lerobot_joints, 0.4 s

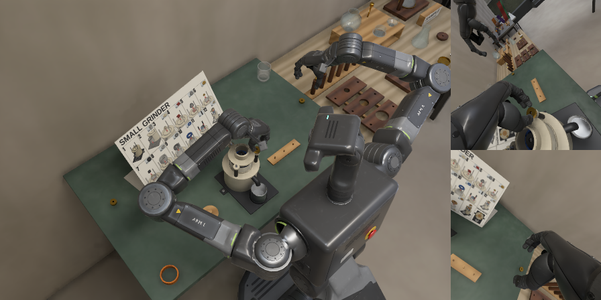R joints 146 77 -108 122 -88 82 -140, 409 -320 1091, 0 0 -100, 100 8 0, 60, tips 15 9 125, 24 84 126, 6 84 126, -10 41 66, -21 39 60. L joints 98 26 -75 114 96 -67 2, 363 -46 997, 0 1 -100, -7 100 1, 16, tips 13 -32 125, 23 -60 126, 7 -67 128, -10 -40 66, -22 -39 59. Torso joints 230. Base. Camera -160 529 2078, 44 -37 -82, -65 -76 -1
{"right_j1.pos": 145.8, "right_j2.pos": 76.8, "right_j3.pos": -107.5, "right_j4.pos": 121.6, "right_j5.pos": -88.1, "right_j6.pos": 82.4, "right_j7.pos": -139.6, "right_grip.pos": 63, "right_thumb_x.pos": 15.0, "right_thumb_y.pos": 8.8, "right_thumb_z.pos": 124.8, "right_index_x.pos": 23.6, "right_index_y.pos": 84.0, "right_index_z.pos": 125.7, "right_middle_x.pos": 6.2, "right_middle_y.pos": 84.0, "right_middle_z.pos": 125.7, "right_ring_x.pos": -9.7, "right_ring_y.pos": 40.5, "right_ring_z.pos": 66.2, "right_little_x.pos": -21.1, "right_little_y.pos": 38.8, "right_little_z.pos": 59.8, "left_j1.pos": 97.8, "left_j2.pos": 26.4, "left_j3.pos": -75.5, "left_j4.pos": 113.6, "left_j5.pos": 96.4, "left_j6.pos": -67.0, "left_j7.pos": 2.2, "left_grip.pos": 17, "left_thumb_x.pos": 12.8, "left_thumb_y.pos": -32.1, "left_thumb_z.pos": 124.7, "left_index_x.pos": 23.4, "left_index_y.pos": -60.3, "left_index_z.pos": 125.6, "left_middle_x.pos": 7.0, "left_middle_y.pos": -66.7, "left_middle_z.pos": 127.7, "left_ring_x.pos": -10.2, "left_ring_y.pos": -40.0, "left_ring_z.pos": 66.0, "left_little_x.pos": -21.6, "left_little_y.pos": -39.1, "left_little_z.pos": 59.5, "t1.pos": 229.8, "forward.pos": 0.0, "left.pos": 0.0, "turn_left.pos": 0.0}

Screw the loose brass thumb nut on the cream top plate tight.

{"right_j1.pos": 145.7, "right_j2.pos": 76.9, "right_j3.pos": -107.6, "right_j4.pos": 121.6, "right_j5.pos": -88.1, "right_j6.pos": 82.3, "right_j7.pos": -139.7, "right_grip.pos": 63, "right_thumb_x.pos": 15.1, "right_thumb_y.pos": 8.9, "right_thumb_z.pos": 124.8, "right_index_x.pos": 23.6, "right_index_y.pos": 84.2, "right_index_z.pos": 125.7, "right_middle_x.pos": 6.1, "right_middle_y.pos": 84.1, "right_middle_z.pos": 125.7, "right_ring_x.pos": -9.7, "right_ring_y.pos": 40.6, "right_ring_z.pos": 65.5, "right_little_x.pos": -20.9, "right_little_y.pos": 38.7, "right_little_z.pos": 59.8, "left_j1.pos": 108.6, "left_j2.pos": 22.5, "left_j3.pos": -83.8, "left_j4.pos": 124.7, "left_j5.pos": 72.6, "left_j6.pos": -76.7, "left_j7.pos": 66.9, "left_grip.pos": 13, "left_thumb_x.pos": 14.0, "left_thumb_y.pos": -32.5, "left_thumb_z.pos": 124.6, "left_index_x.pos": 23.6, "left_index_y.pos": -59.5, "left_index_z.pos": 125.0, "left_middle_x.pos": 6.0, "left_middle_y.pos": -60.9, "left_middle_z.pos": 125.9, "left_ring_x.pos": -10.5, "left_ring_y.pos": -40.1, "left_ring_z.pos": 65.6, "left_little_x.pos": -21.2, "left_little_y.pos": -39.6, "left_little_z.pos": 59.6, "t1.pos": 229.8, "forward.pos": 0.0, "left.pos": 0.2, "turn_left.pos": 0.0}
